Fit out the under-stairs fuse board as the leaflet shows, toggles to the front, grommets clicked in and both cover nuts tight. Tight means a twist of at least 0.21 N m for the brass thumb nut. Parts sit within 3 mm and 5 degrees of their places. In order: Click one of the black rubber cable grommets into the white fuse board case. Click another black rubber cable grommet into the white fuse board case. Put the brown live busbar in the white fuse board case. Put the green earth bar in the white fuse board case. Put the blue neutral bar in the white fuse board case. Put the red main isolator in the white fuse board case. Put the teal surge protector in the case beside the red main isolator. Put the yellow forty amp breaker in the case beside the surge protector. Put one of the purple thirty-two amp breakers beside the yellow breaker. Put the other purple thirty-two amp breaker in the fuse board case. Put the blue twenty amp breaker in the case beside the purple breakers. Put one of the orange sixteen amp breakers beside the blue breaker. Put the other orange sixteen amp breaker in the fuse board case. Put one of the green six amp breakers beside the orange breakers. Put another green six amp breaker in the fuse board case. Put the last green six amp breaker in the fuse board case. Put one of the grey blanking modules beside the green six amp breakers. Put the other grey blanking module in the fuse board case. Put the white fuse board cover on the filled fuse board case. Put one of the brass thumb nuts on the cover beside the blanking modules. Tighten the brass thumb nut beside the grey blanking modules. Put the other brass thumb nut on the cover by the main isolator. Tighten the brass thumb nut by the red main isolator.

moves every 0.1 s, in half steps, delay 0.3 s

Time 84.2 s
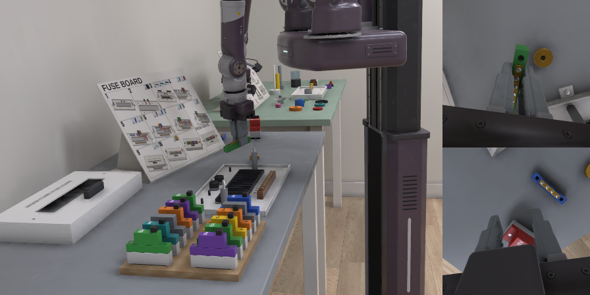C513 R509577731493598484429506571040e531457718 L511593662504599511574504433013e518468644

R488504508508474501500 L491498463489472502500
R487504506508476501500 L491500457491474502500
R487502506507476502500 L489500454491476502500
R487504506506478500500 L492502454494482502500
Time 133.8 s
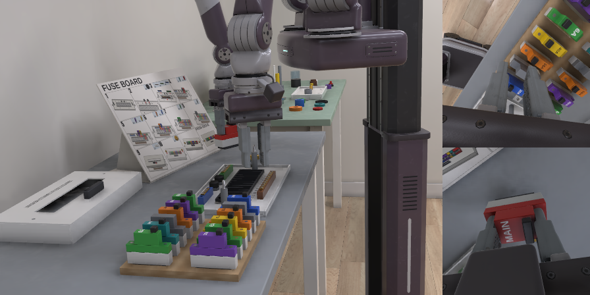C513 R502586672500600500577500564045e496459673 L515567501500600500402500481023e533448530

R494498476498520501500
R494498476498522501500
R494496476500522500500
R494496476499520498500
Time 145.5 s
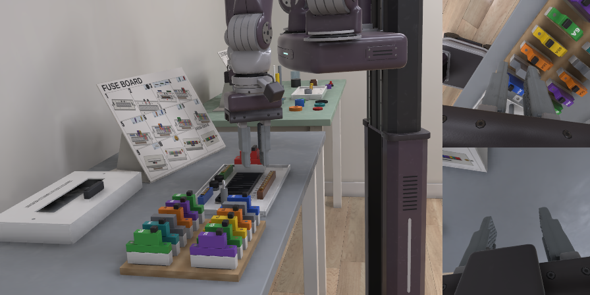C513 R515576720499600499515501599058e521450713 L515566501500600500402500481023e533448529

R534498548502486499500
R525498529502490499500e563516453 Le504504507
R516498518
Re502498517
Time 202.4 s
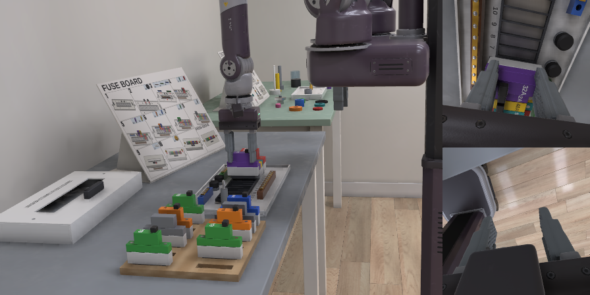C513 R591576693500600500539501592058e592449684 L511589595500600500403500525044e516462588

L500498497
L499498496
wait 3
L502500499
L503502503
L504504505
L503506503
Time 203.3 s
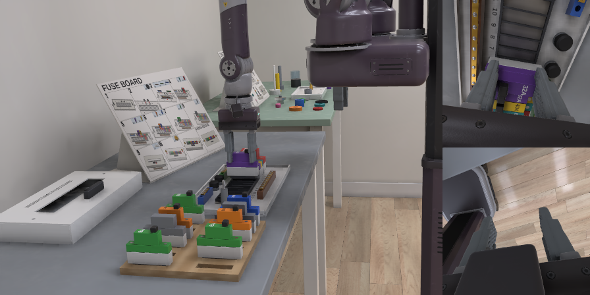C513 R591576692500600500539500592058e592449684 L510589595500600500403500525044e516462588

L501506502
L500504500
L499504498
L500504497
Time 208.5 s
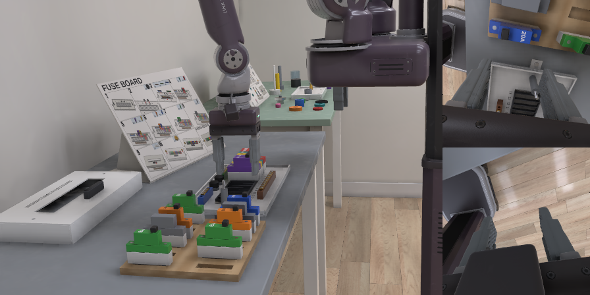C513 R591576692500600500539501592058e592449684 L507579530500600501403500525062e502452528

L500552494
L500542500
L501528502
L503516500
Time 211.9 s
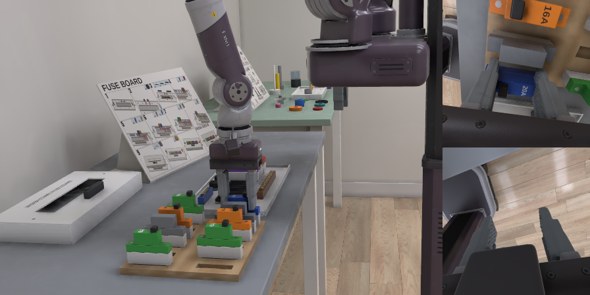C513 R591576692500600500539500592058e592449684 L506593520500600500403500525044e498467517

L504468507
L508466515
L512476532
L516488545
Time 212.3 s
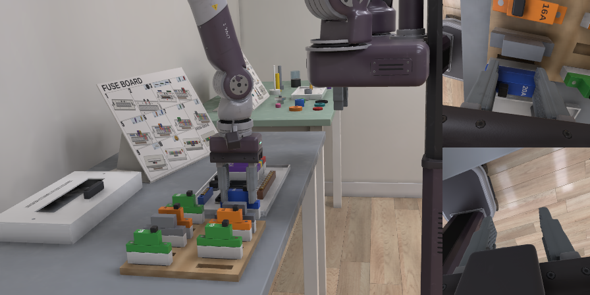C513 R591576692500600500539500592058e592449684 L507589521500600500403500525044e499463518

L518496551
L519500552
L519500552
L518498551
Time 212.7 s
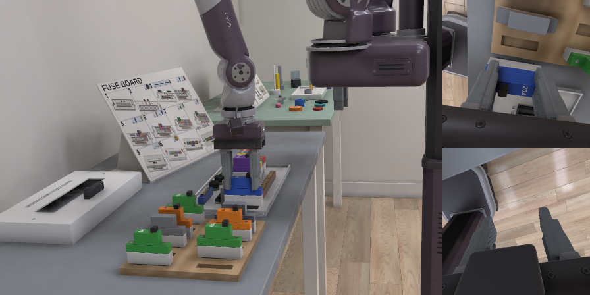C513 R591576692500600500539500592058e592449684 L509585528500600499403500525044e500459525

L518498551
L515500551
L514500552
L511498555
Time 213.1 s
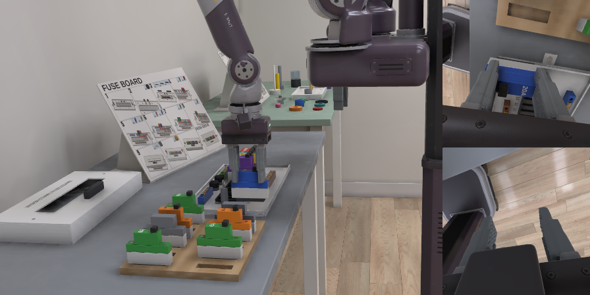C513 R591576692500600500539500592058e592449684 L513585539500600499403500525044e499459538

L505498554
L499500554
L491500553
L485498553
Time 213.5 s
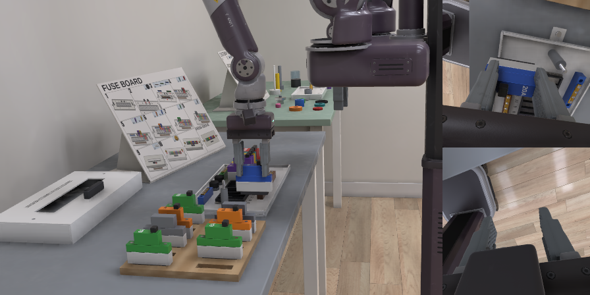C513 R591576692500600500539500592058e592449684 L515585552500600499403500525044e501459557

L484496551
L484496551
L483498550
L484500551
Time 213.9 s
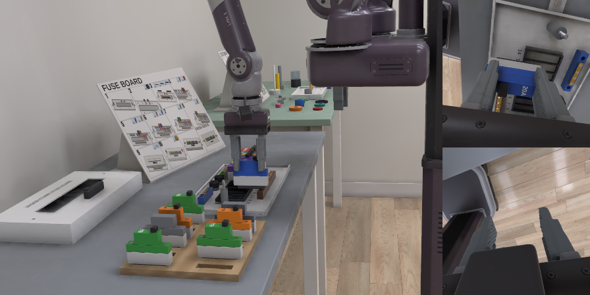C513 R591576692500600500539500592058e592449684 L513585563500600499403500525044e505458568

L485500550
L485500550
L488502550
L497502551
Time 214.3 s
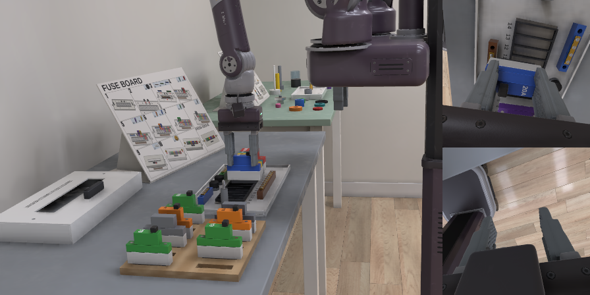C513 R591576692500600500539500592058e592449684 L510585573500600499403500525044e508458574

L503500548
L507502542
L508508527
L505514517
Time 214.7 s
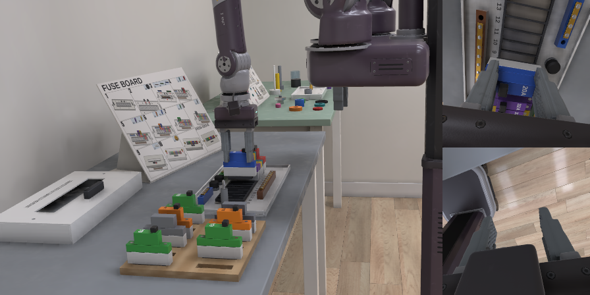C513 R591576693500600500539500592058e592449684 L508585585500600500403500525044e511458581

L502514506
L498510501
hold
hold
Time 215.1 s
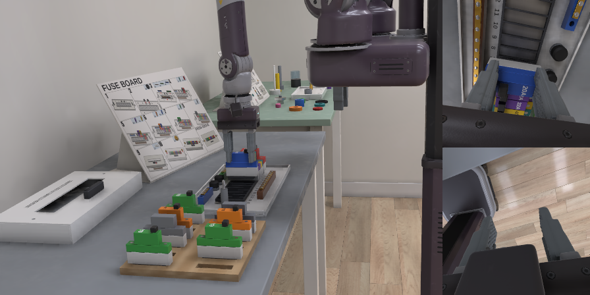C513 R591576693500600500539500592058e592449684 L510588590500600500403500525044e514461586

hold
hold
hold
L500498497
hold
L502498496
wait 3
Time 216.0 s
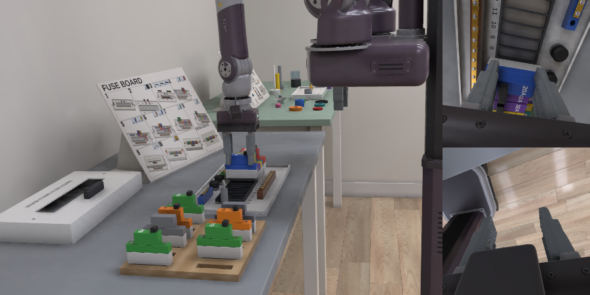C513 R591576693500600500539500592058e592449684 L509589590500600500403500525044e514462586

L500502503
L500506506
L501506504
L501504502
L502504499
L502504499
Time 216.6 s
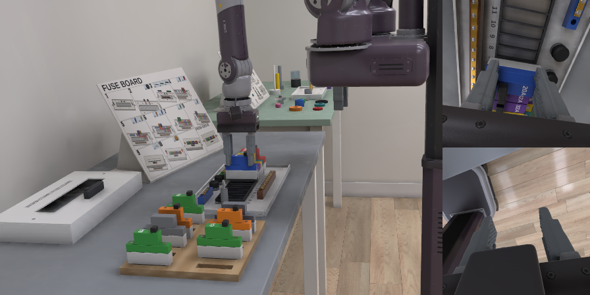C513 R591576692500600500539500592058e592449684 L509590591500600500403500525044e514463587

L502504499
L502504499
L502504499
L500504497
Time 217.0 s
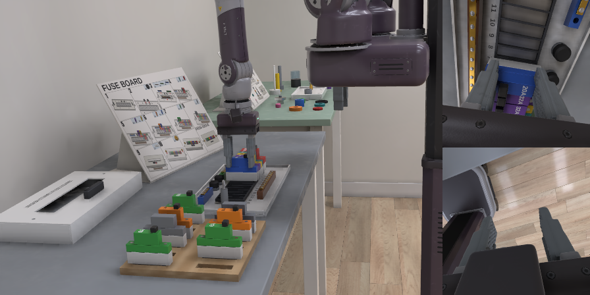C513 R591576692500600500539500592058e592449684 L509591592500600500403500525044e514465587

L499506498
L499510498
L500498497
hold
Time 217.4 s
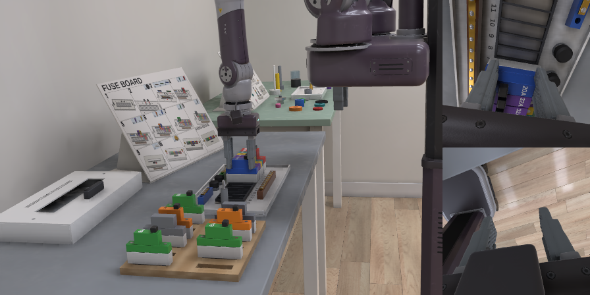C513 R591576692500600500539500592058e592449684 L510592592500600500403500525044e513465587

hold
hold
L502498499
hold
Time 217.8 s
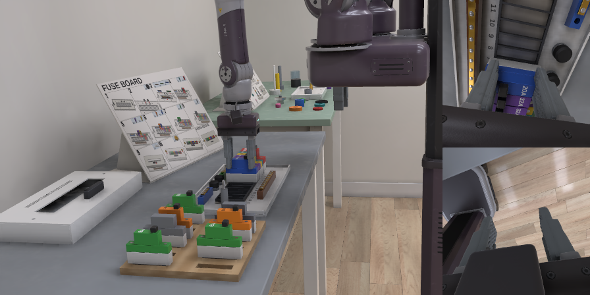C513 R591576692500600500539500592058e592449684 L509592591500600500403500525044e513465587

L499500498500500500515
L499496498502500499514
L502494499
L503492497
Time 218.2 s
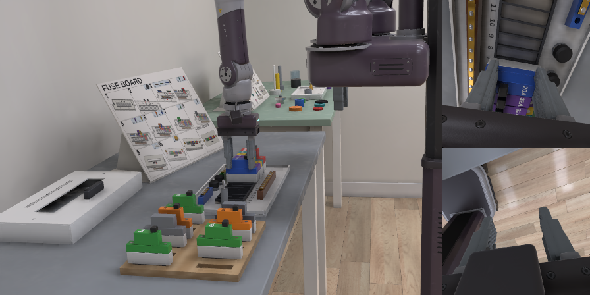C513 R591576692500600500539500592058e592449684 L509592592500600500403500525044e513465587

hold
hold
hold
hold
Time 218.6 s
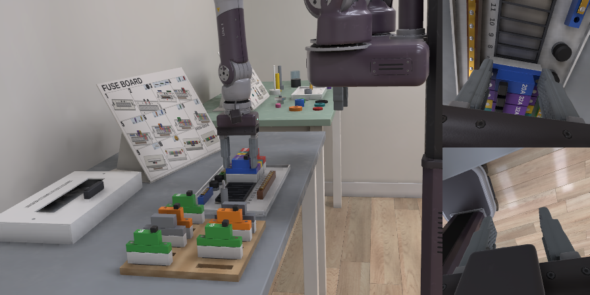C513 R591576692500600500539500592058e592449684 L509591592500600500403500525058e513464587

L502492499500500500504
L499486498
L499474498
L499462496
L498452489
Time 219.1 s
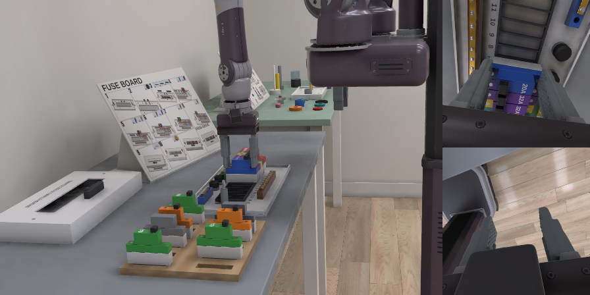C513 R591576693500600500539500592058e592449684 L509591592500600500403500525062e513464587

L493450474
L483466451
L475486432
L468496421
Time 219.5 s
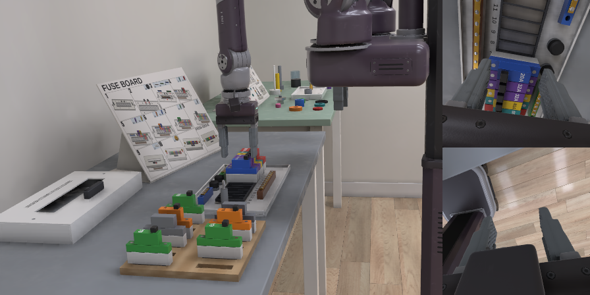C513 R591576693500600500539501592058e592449684 L509583591500600500403500525062e514457585

L465496421
L467496423
L468496421
L467496420
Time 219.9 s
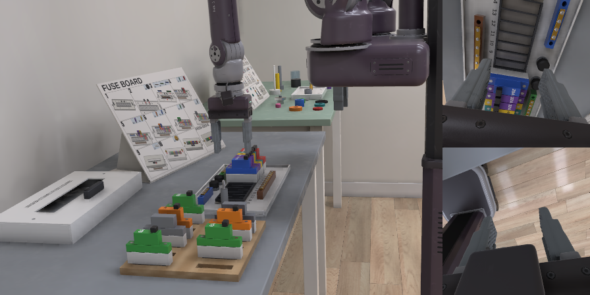C513 R591576692500600500539501592058e592449684 L504579579500600501403500525062e509452574

L465496421
L464496423
L463498421
L460498421
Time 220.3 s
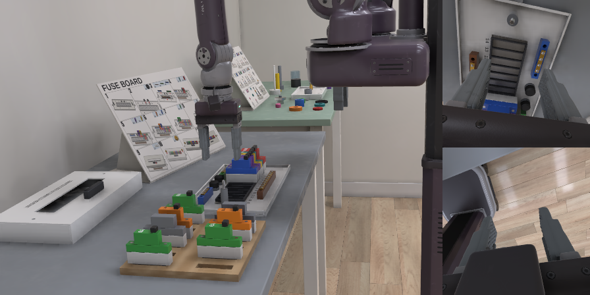C513 R591576692500600499539501592058e592449684 L498579562501600501403500525062e503452559

L461496422
L463496421e490500437
L463498421
L461498422
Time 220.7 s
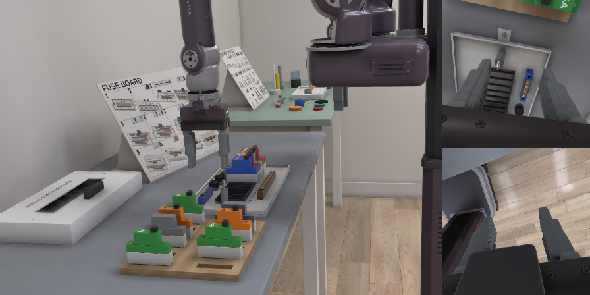C513 R591576692500600500539501592058e592449684 L491579546501600501403500525062e497452545

L463498421
L461498422
L461498425
L462504427
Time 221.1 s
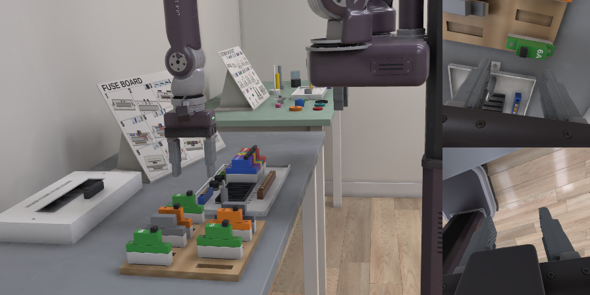C513 R591576692500600500539500592058e592449684 L484579531500600500403500525062e492452531

L473516430
L486536454
L494554478
L499554493
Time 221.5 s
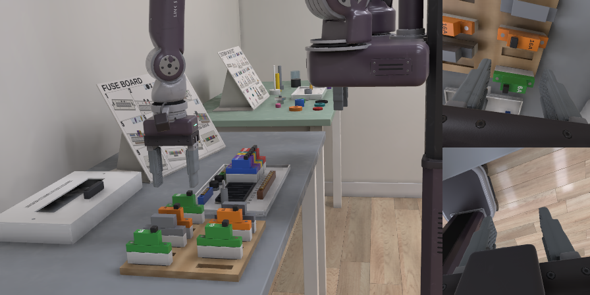C513 R591576692500600500539500592058e592449684 L476579515501600501403500525062e492454519

L500544497
L502530499
L502518499
hold
